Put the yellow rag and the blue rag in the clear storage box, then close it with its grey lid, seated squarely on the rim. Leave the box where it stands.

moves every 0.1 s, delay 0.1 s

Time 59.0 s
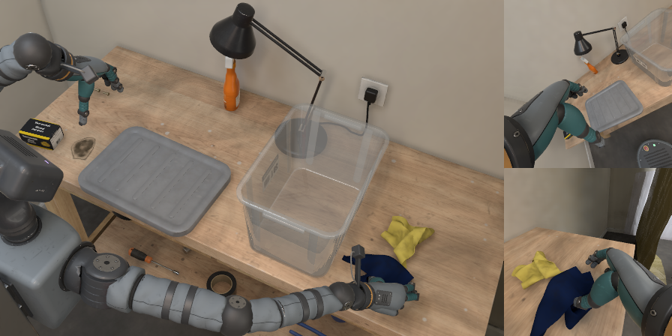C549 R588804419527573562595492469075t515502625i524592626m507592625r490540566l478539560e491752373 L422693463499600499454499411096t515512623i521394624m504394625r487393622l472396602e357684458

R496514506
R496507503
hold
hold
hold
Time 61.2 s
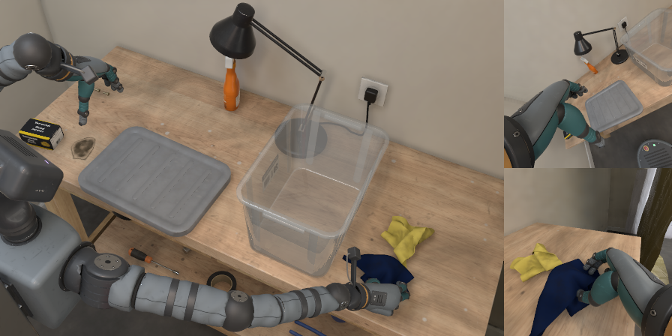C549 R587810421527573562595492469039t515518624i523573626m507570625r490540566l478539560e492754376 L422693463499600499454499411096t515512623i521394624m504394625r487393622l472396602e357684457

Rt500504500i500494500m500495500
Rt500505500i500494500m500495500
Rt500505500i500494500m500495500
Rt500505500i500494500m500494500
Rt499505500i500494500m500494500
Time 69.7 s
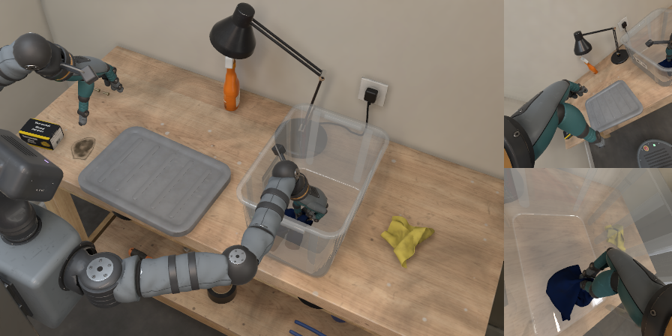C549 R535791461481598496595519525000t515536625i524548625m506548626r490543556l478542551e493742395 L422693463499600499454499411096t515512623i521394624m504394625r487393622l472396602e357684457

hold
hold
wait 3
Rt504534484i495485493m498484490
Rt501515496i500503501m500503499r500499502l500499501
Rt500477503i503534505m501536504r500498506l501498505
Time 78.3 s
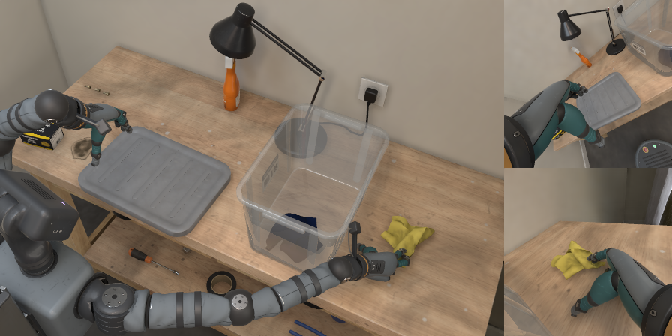C549 R588810448518566573597498477096t515488623i523604625m508606625r490540566l479539560e493779390 L421724462499600499454499411096t515512623i521394624m504394625r487393622l472396602e357715458

R497500499
R493499495500498501500
R489499490501496503500m498500500
R486499485501495504500
R484499484501494503500m498499501
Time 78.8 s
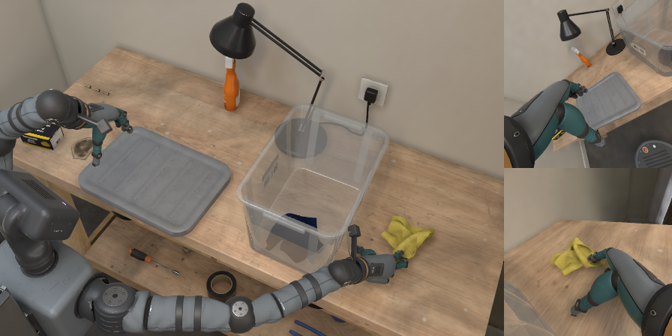C549 R585810445514566574598500481096t515488623i523604625m507607625r490540566l479539560e493779386 L422724463499600499454499411096t515512623i521394624m504394625r487393622l472396602e357715458

R483498483500494503500
R484498482500494503500m497498501
R485499482500495502500
R485500481500496501500
R486500481500497501500m498498500
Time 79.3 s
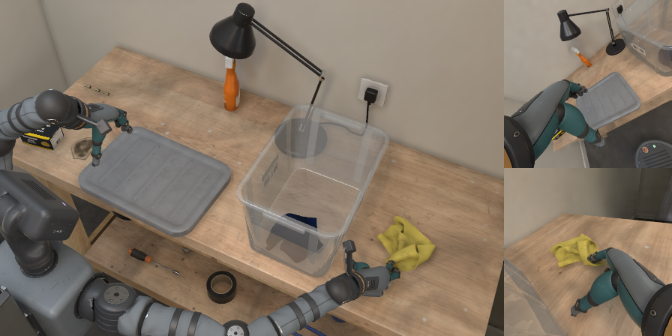C549 R578809436504566575600504491096t515488623i523604625m506607625r490540566l479539560e491778371 L421724463499600499454499411096t515512623i521394624m504394625r487393622l472396602e357715458

R486501481500498501500
R486501482500499500500m498498500
R487501482
R487501482499501500500
R488501483498501499500
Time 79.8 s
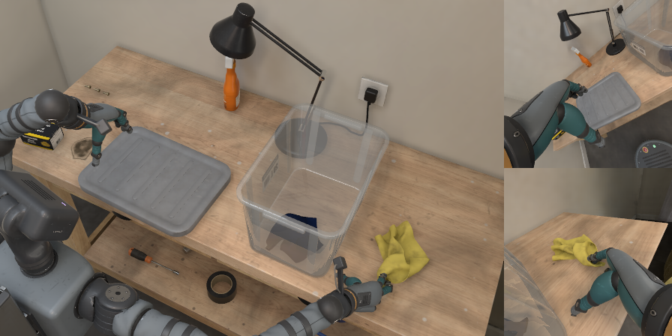C549 R571809425503566575600503493096t515488623i523604625m506606625r490540566l479539560e487774358 L421724463499600499454499411096t515512623i521394624m504394625r487393622l472396602e357715458

R493492489498501499500
R500481496m499499501
R511477503497503499500m501500500
R522480507494505498500m502501500
R529486508492507497500
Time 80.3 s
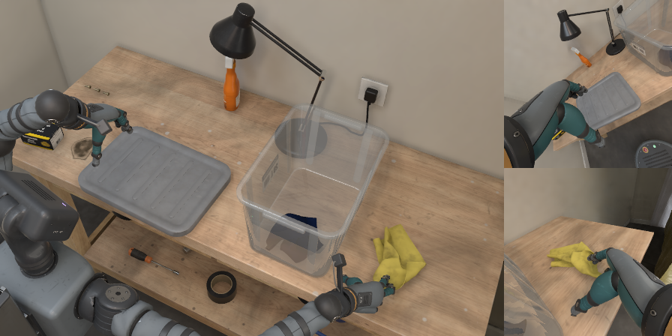C549 R573802422508570571599500489096t515488623i523604625m505605626r490540566l479539560e485772355 L422724462499600499454499411096t515512623i521394624m504394625r487393622l472396602e357715458

R531492508491508496500
R527495507491508497500
R521496506493506497500
R511497503496504498500
R503498500498502498500
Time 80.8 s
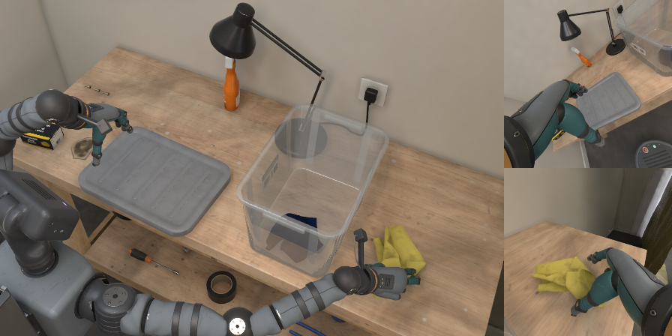C549 R588800426519579559597493478096t515488623i523604625m506606625r490540566l479539560e493776378 L422724463499600499454499411096t515512623i521394624m504394625r487393622l472396602e357715458

hold
hold
R500503507502502499500t500502501i500498501m500499500
R503508515505505498500t500507502i500495501m500493500
R505510516505506498500t500510502m500489500
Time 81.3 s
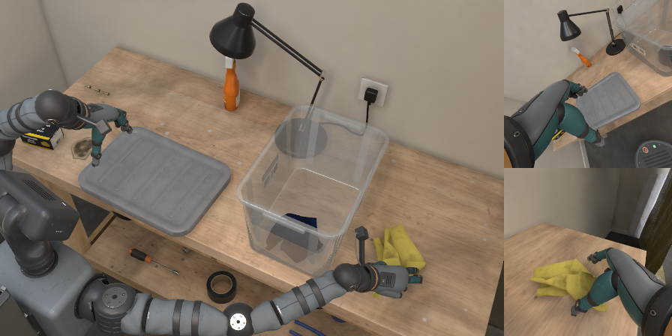C549 R590801428522578559596492475096t515489623i523603625m506606625r490540566l479539560e493776380 L421724462499600499454499411096t515512623i521394624m504394625r487393622l472396602e357715458

R504509513505506498500t500507501i500496500m500496500
R503510511505507497500t500504500i500497500m500495500
R502512510504507497500t500502500i500497500m500498500
R501513507503506497500t500502500i501500500
R500512505502504498500t500511501i500495501m500494500r500500498l500500498e500502507
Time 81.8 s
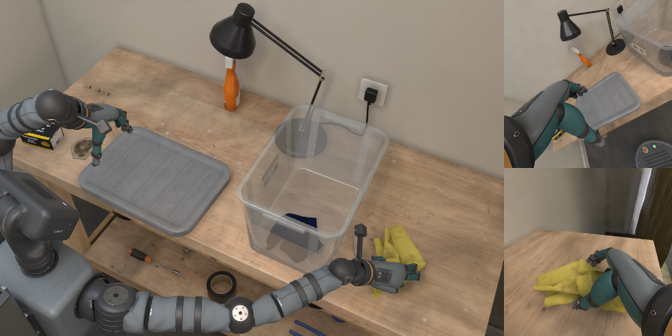C549 R594807435533571562592490462083t515498625i523596626m506596625r490540566l479539560e493780386 L422724463499600499454499411096t515512623i521394624m504394625r487393622l472396602e357715458

R499507502502502499500t500499500i500501500m500499500r500499500l500499500e500500505
R498500500t500506501i500497501m500496500r500500499l500500499
Rt500495499i500501499m500503500r500500501l500500501
Rt499496499i500503499m500499500
R497499499t499500500i500501500m500498500l501500500
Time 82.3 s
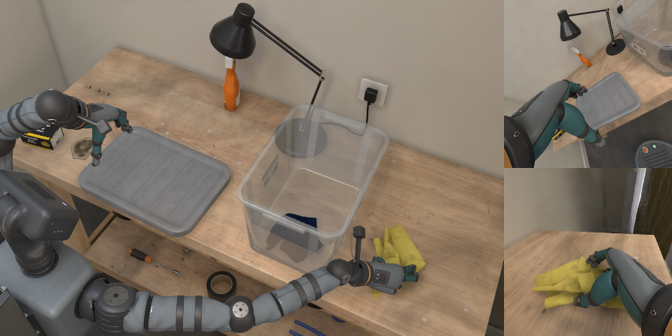C549 R594810436536569563591490459079t515500625i524595626m506594626r490540566l478539559e493780387 L422724463499600499454499411096t515512623i521394624m504394625r487393622l472396602e357715458

Rt500498500i500500499m500502500l501500500
Rt500503500i500496500m500496500
Rt500501499m500495499
Ri500495500m500495500
Rt500502500m500495500
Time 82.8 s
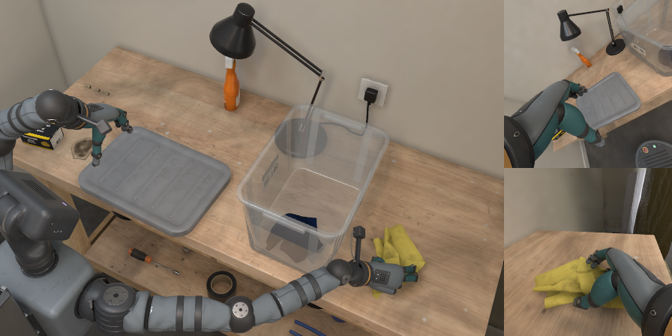C549 R594810436535569563591490459074t515502624i524593626m506588625r490540566l479539559e493780387 L422724463499600499454499411096t515512623i521394624m504394625r487393622l472396602e357715458

Rt500505500i500496500m500495500
Ri500495500m500495500
Rm500495500
Rt500504500i500496500m500495500
Rt500504500i500495500m500495500
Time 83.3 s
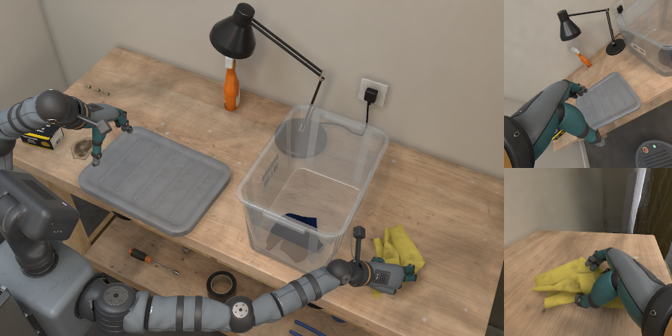C549 R594810436535569563591490459063t515506624i523586625m506582625r490540566l479539559e493780387 L422724463499600499454499411096t515512623i521394624m504394625r487393622l472396602e357715458

Rt500504500i500495500m500495500
Rt500504500i500495500m500495500
Rt500504500i500495500m500495500
Rt500504500i500495500m500495500
Rt500504500i500495500m500495500
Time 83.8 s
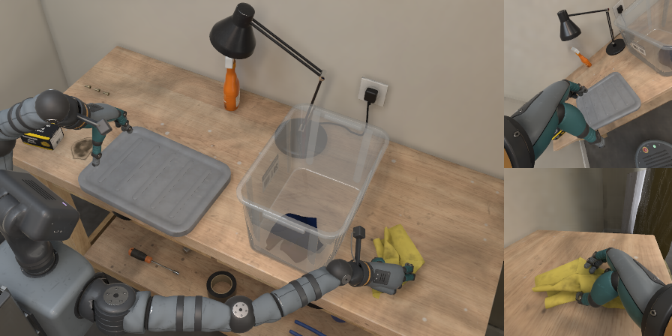C549 R594810436536569563591490459050t515512625i523579625m506574625r490540566l479539559e493780387 L422724463499600499454499411096t515512623i521394624m504394625r487393622l472396602e357715458

Rt500505500i500495500m500495500
Rt500505500i500495500m500495500
Rt500505500i500495500m500495500
Rt500505500i500495500m500495500
Rt500505500i500495500m500495500
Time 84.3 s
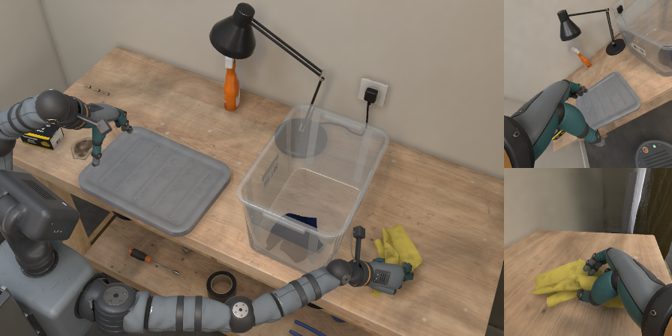C549 R594810436536569563591490459034t515519625i523571626m506566625r490540566l479539559e493780387 L422724463499600499454499411096t515512623i521394624m504394625r487393622l472396602e357715458

Rt500505500i500495500m500495500
Rt500505500i500495500m500495500
Rt500505500i500495500m500495500
Rt500505500i500494500m500495500
Rt500506500i500494500m500494500
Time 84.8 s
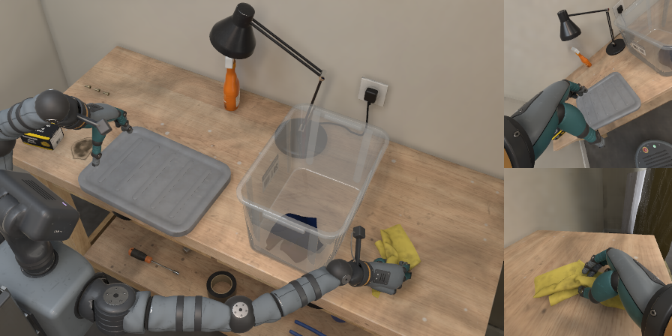C549 R594810436536569563591490459021t515526625i523564626m506560626r490540566l479539559e493780387 L421724463499600499454499411096t515512623i521394624m504394625r487393622l472396602e357715458

Rt500506500i500494500m500494500
Rt500506500i500494500m500494500
Rt499506500i500494500m500494500
Rt499506500i500494500m500494500
Rt500506499i500494499m500493499
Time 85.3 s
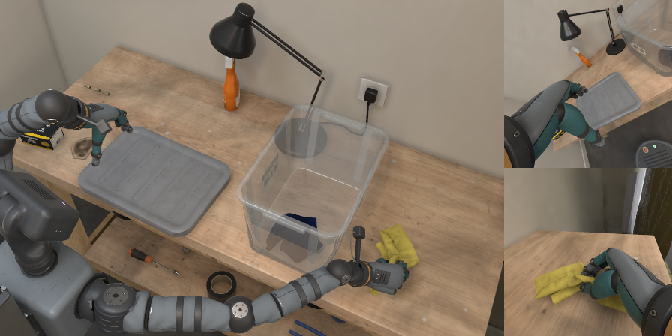C549 R594810436536569563591490459003t515535625i524554626m507552626r490540566l479539559e493780387 L421724463499600499454499411096t515512623i521394624m504394625r487393622l472396602e357715458

R498493497501500498500t500506500i500493499
R499486493502500496500t500507500
R501482488503500494500t501507498i499497499m499495498
R502482484503500493500t502521492i497491496m498489494r500500498l500500498
R502485482503500494500t504533484i495485493m497483489r500500497
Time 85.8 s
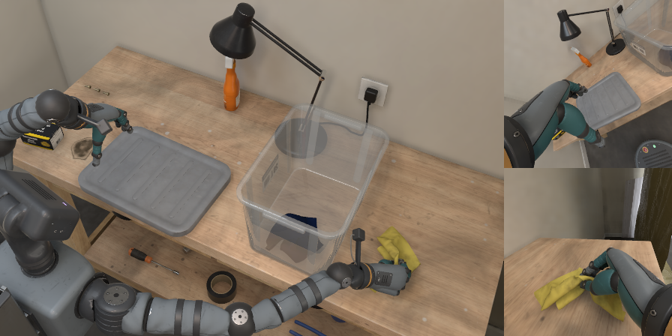C549 R596804432540565565590485459000t515536626i524550625m507550627r490540566l479539559e493780382 L422724463499600499454499411096t515512623i521394624m504394625r487393622l472396602e357715458

R503488483503500496500t505538481i494483492m497481488l500500497
R501493489502500497500r500500497
Ri496483492r500500497l501501498
Rl501501498
Ri494485493r500500497l501501498
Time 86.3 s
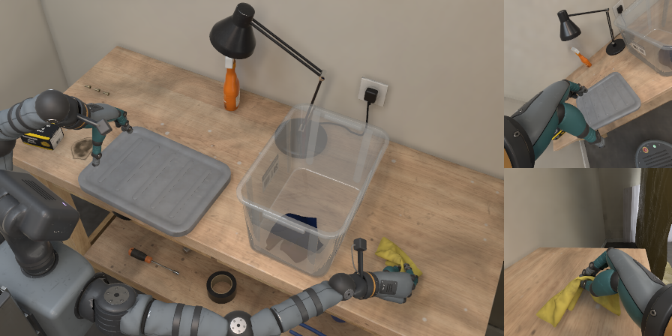C549 R598800427544560567589481458000t515537625i524548625m507549626r490540561l479540556e492779377 L422724463499600499454499411096t515512623i521394624m504394625r487393622l472396602e357715458

Rl500500498
Rr500501497l500500498
Rl500500498
R496499500l500501498
Rr499501498
hold
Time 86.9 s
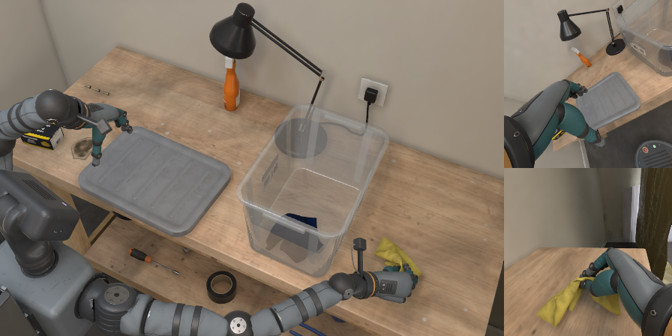C549 R597800427544560567589481458000t515537625i524547625m507549626r491541557l479541552e492779377 L422724463499600499454499411096t515512623i521394624m504394625r487393622l472396602e357715458

Rr499501499l500501499
Rr500502499
hold
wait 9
R498496500e501497504 L498497500e502497500
R498490500e501492504 L498491500e502492500
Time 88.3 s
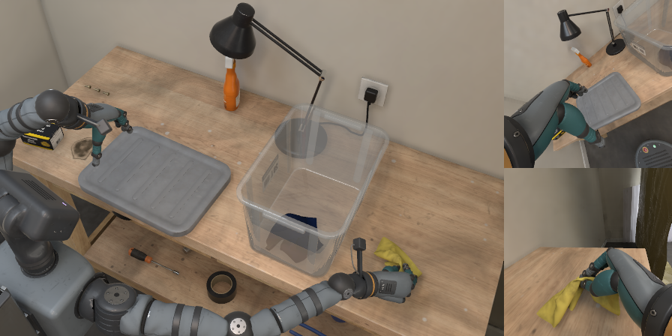C549 R597800427544560567589481458000t515537625i524547625m507549626r490543556l478542551e492779377 L422724463499600499454499411096t515512623i521394624m504394625r487393622l472396602e357715458

R497485499e500487503 L498486499e502487500
R497481499e500483502 L498482499e502482499
R497477499e500480503 L498478499e503480498
R497473500e501478504 L498474499e505479496
R497474500e501478504 L498475499e505479496
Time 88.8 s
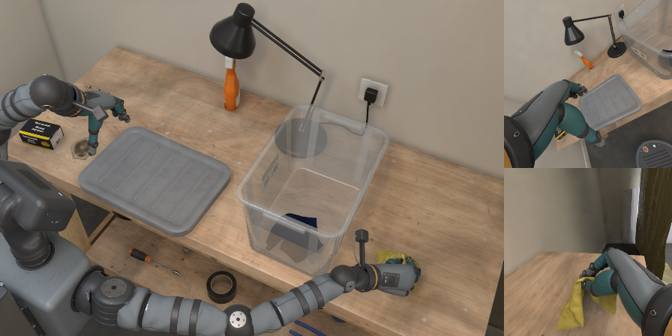C549 R597788427544560567589481458000t515537625i524547625m507549626r490543556l478542551e492769377 L421713463499600499454499411096t515512623i521394624m504394625r487393622l472396602e358705457

R497477500e501480504 L498478499e503480498
R497479499e500481504 L498480500e503481500
R497479500e500480504 L498480500e503480500
R497478500e501480504 L498480500e503480499
R497479499e500481504 L498481499e502481500
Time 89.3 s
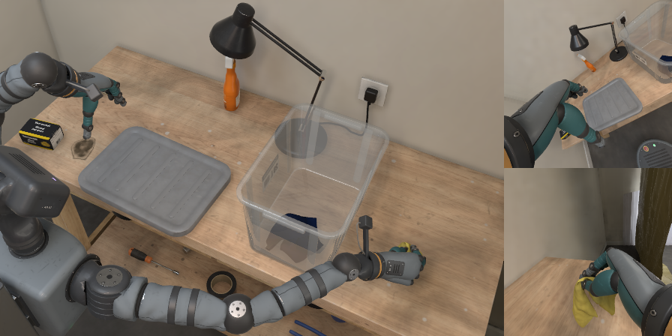C549 R597777427544560567589481458000t515537625i524547625m507549626r490543556l478542551e492759377 L422702463499600499454499411096t515512623i521394624m504394625r487393622l472396602e358695456

R497480499e500481503 L498480499e503481500
R497480499e500480504 L498481499e502480500
R497479500e501480504 L498481499e502480500
R497479500e501480504 L498480500e502480500
R497478500e501480504 L498479500e503480499
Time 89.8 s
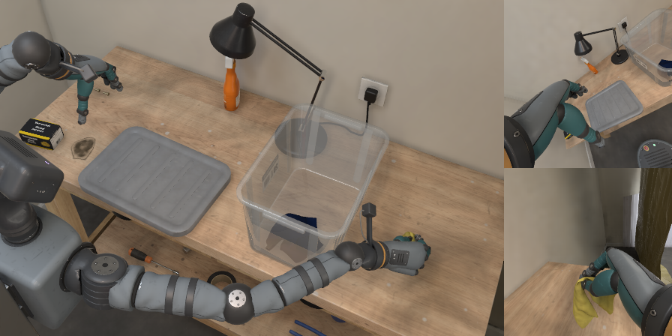C549 R597765427544560567589481458000t515537625i524547625m507549626r490543556l478542551e492746377 L422690463499600499454499411096t515512623i521394624m504394625r487393622l472396602e358682457

R497479499e501480504 L498480499e503480499
R497479499e500480504 L498480499e503480500
R497478499e500480504 L498480499e503480500
R497479500e501480504 L498480500e503480500
R497480500e501480504 L498480500e502480500
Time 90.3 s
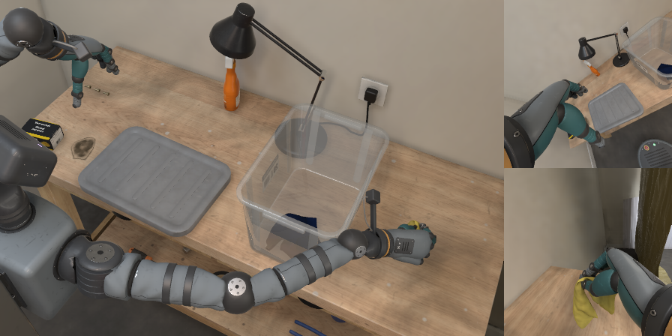C549 R597755427544560567589481458000t515537625i524547625m507549626r490543556l478542551e492736377 L422679463499600499454499411096t515512623i521394624m504394625r487393622l472396602e358673457

R497482499e500481503 L498483499e501481502
R497488499e500485503 L498489499e500485503
R497493499 L498494499e501492502
Le503499500
hold
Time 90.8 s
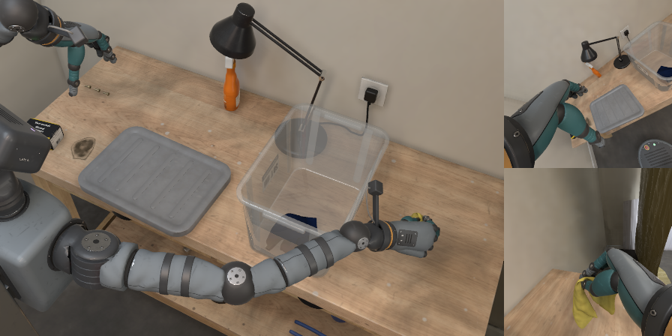C549 R598749427544560567589481458000t515537625i524547625m507549626r490543556l478542551e492727377 L422673463499600499454499411096t515512623i521394624m504394625r487393622l472396602e357664458

hold
hold
hold
hold
hold
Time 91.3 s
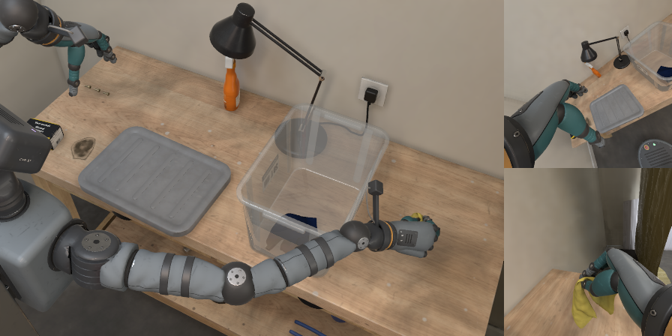C549 R598749427544560567589481458000t515537625i524547625m507549626r490543556l478542551e492728377 L422673462499600499454499411096t515512623i521394624m504394625r487393622l472396602e357664458

hold
hold
hold
hold
hold
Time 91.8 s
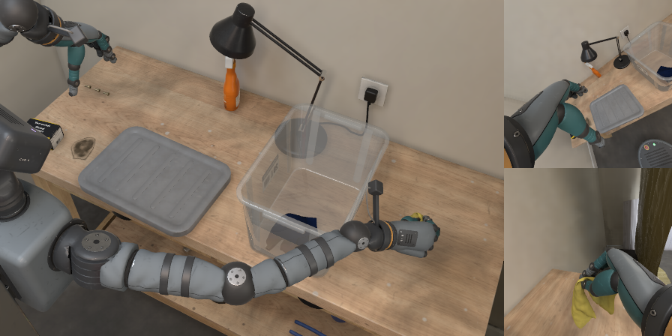C549 R598749427544560567589481458000t515537625i524547625m507549626r490543556l478542551e492728377 L422673463499600499454499411096t515512623i521394624m504394625r487393622l472396602e357664458

hold
hold
hold
hold
R490488504497497499500
R484476508494494498500
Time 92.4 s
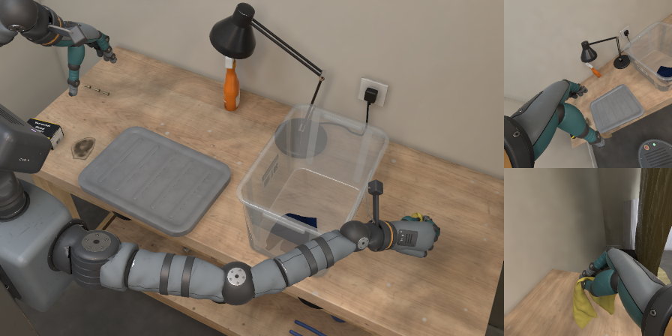C549 R596747428543561566590480460000t515537625i524547625m507549626r490543556l478542551e492727375 L422673463499600499454499411096t515512623i521394624m504394625r487393622l472396602e357664458

R478466511491491497500
R473460514490489496500
R469458515490488495500 L497500500
R468460515489488496500
R467462515489488496500
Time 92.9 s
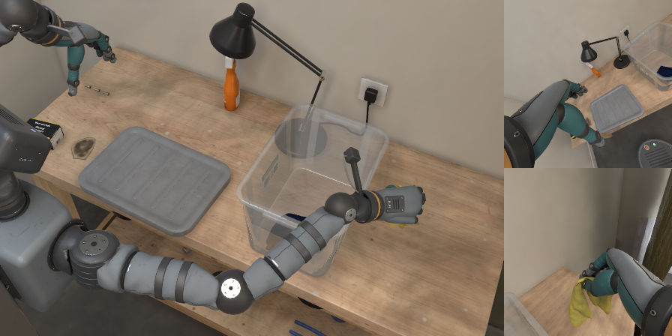C549 R584729434536569562593469481000t515537625i524547625m507549626r490543556l478542551e491723370 L421673463499600499454499411096t515512623i521394624m504394625r487393622l472396602e357664458

R465465518490488496500
R462470519490488497500
R459476522489487498500
R459487525489487498500
R460500528489487499500
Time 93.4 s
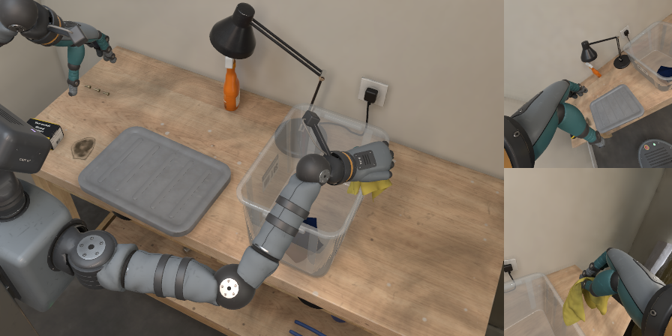C549 R562713446526581553592462513000t515537625i524547625m507549626r490543556l478542551e492720372 L421673463499600499454499411096t515512623i521394624m504394625r487393622l472396602e357664458

R464513529489487500500
R469524529489486500500
R475532528490486501500
R481538525490487502500
R485541522490487502500e501503511
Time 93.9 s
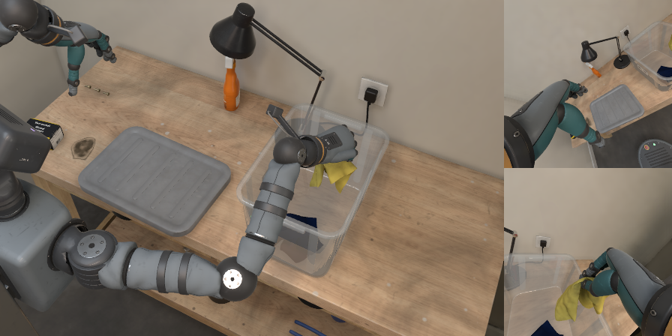C549 R547725460515590541586467540000t515537625i524547625m507549626r490543556l478542551e492721375 L422673463499600499454499411096t515512623i521394624m504394625r487393622l472396602e357664458

R488544519489487502500
R491546516490487502500
R493548514490487502500 L498500499
R495547511490487501500
R495548509490487501500
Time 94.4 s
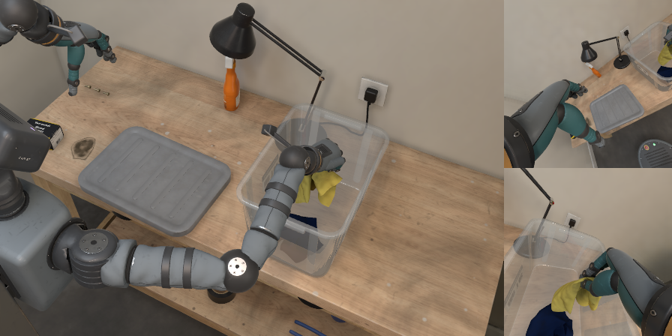C549 R542752469503597524573481566000t515537625i524547625m507548626r490543556l478542551e493725382 L422673463499600499454499411096t515512623i521394624m504394625r487393622l472396602e357663458

R495549507489487502500
R496549506489487502500
R497548505490488502500
R497544504491489501500e497510527
R497535503492490501500
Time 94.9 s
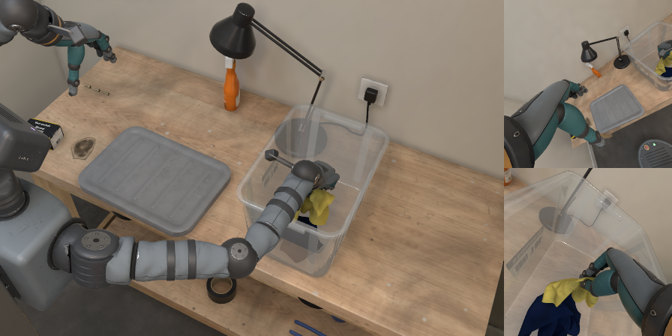C549 R540780472495600504555499584000t515537625i524547625m507548626r490543556l478542551e492732393 L422673463499600499454499411096t515512623i521394624m504394625r487393622l472396602e357663458

R498524501494493500500
R497513499497497500500
hold
hold
hold
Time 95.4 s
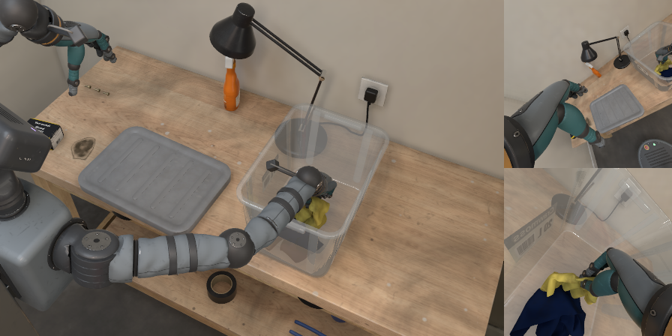C549 R540789473495600496548506588000t515537625i524547625m507548626r490543556l478542551e491735400 L422673463499600499454499411096t515512623i521394624m504394625r487393622l472396602e357664458

hold
hold
hold
hold
hold
Rt504536482m497483489 L497507500e496501503
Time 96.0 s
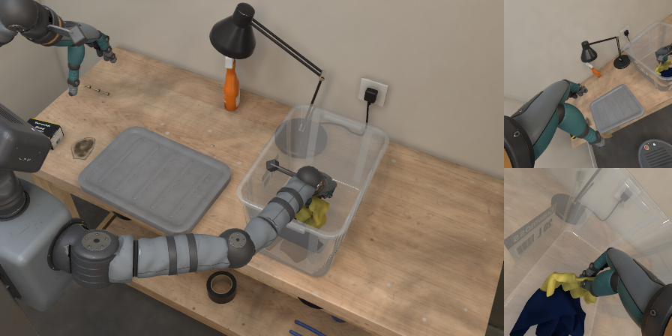C549 R540789473495600496548506588000t515537625i524547625m507548626r490543556l478542551e491735400 L422673463499600499454499411096t515512623i521394624m504394625r487393622l472396602e357664458

Rt502521492i499499499m499497496r500499502l500499501 L497515501500501499500e489501506
Rt500484503i504528505m501529504r500499504l501498505 L496523503e483502508
R497497500t500457500i501549502m500548502r500498508 L495529504499501499500e483504512
R496487504501500500500t500445497i500549499m499551499r500499505l501498507 L494534504499501498500
R493475509502500499500t500461495i498529496m499531496 L494537504499501498500
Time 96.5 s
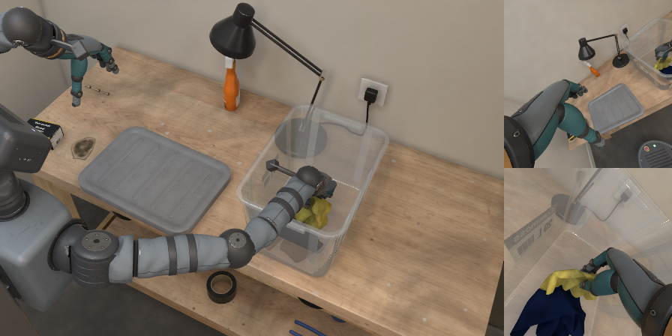C549 R540789473495600496548506588031t515526628i527571629m507572630r490542560l479540555e491735400 L421683464500600499453499412096t515512623i521394624m504394625r487393622l472396602e350664461

R490464514502500499500t500483496i498517495m499516496r500500502 L494537504
R488457517502500499500t500496499 L494537503499501499500
R485455519503500499500r500500502l500500501 L494537503498501498500
R484455519m500501500r500500502 L494537504e491513515
R483456520502500500500 L494538504498500499500e492512513
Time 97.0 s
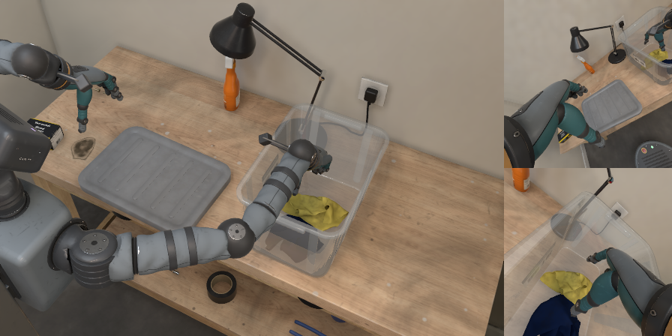C549 R535769481496600501548501588096t515487623i524601626m506606625r490541564l479539559e491728403 L419704466503600497451499413096t515512623i521394624m504394625r487393622l472396602e342671472

R481457521503500500500r500499501 L494538504497500499500e495517518
R478459522502500499500 L493538504497500499500
R475462523502500499500 L493538503497500499500
R471469526503500499500e490484518 L492538503497499499500
R467479530505500498500 L492538502497499499500
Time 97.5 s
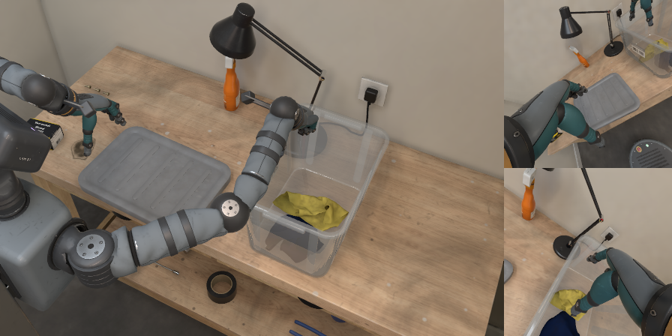C549 R525746494497600505548497588096t515487623i524601626m506607625r490540566l479539560e488718412 L416725468505600492451495413096t515512623i521394624m504394625r487393622l472396602e339680480

R465493533506500497500 L491538501496498500500
R465507533507499497500 L491538501495497500500
R467518531508499497500 L491538501495497501500
R468525529509499497500 L490537499495496501500e499516510
R469529527510499496500 L489536498494495501500e499516509
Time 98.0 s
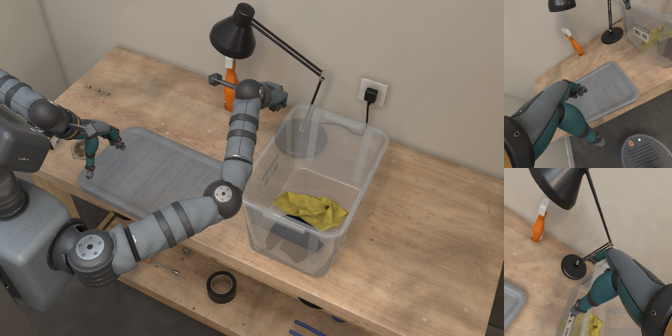C549 R507745512502599516547485587096t515488623i524601626m506607625r490540566l479539560e485719419 L412747469506598484455488412096t515512623i521394624m504394625r487393622l472396602e337690487

R470531526510499496500 L487537498493494502500e499518509
R471533525509499496500 L487537497493493503500
R472535524509499496500 L487537497494493504500
R473536523510499496500 L488536497494493504500
R473536522510499496500 L488536497494493504500
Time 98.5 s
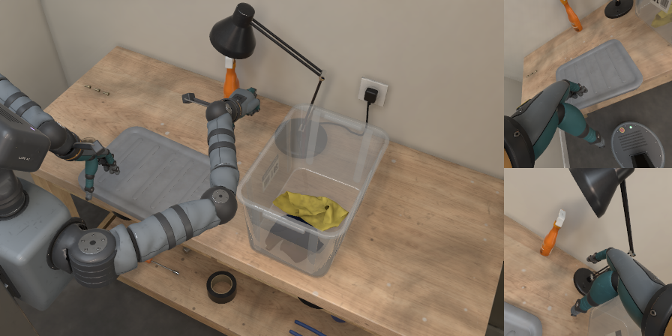C549 R491763528509594533543466584096t515488623i524601626m506607625r490540566l479539560e481731424 L406768468504596472466475409096t515512623i521394624m504394625r487393622l472396602e337699492

R474536522509499496500 L488537497494493504500
R475537522510499496500 L488537497495493504500
R476537522510499496500 L489534498496494504500e504519504
R478534521509499496500 L492530498497495503500e504516503
R483527517507500496500 L494523499498496502500
